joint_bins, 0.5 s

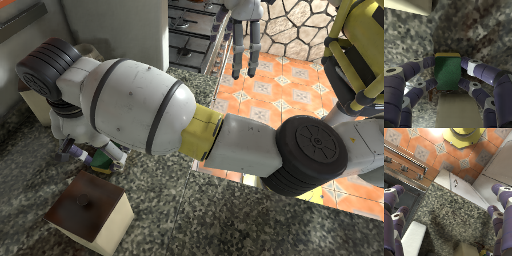R joints 116 16 -91 97 -65 93 152, 571 -1 1068, 0 0 -100, -33 94 0, 202, tips 29 -117 235, 29 116 235, -29 116 235, -29 -116 235. L joints 95 23 -83 40 -89 99 8, 950 395 931, -2 -9 -100, 99 -16 -1, 52, tips 29 38 235, 29 -39 235, -29 -38 235, -29 38 235. Torso joints 534. Camera 700 756 1538, -1 -63 -78, -100 -6 6

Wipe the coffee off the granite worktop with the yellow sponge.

128 128 128 128 128 128 128 255 128 128 128 128 128 128 128 128 128 128 128 128 129 115 127 103 127 128 116 46 128 128 128 128 128 128 128 128 128 128 128 128 128
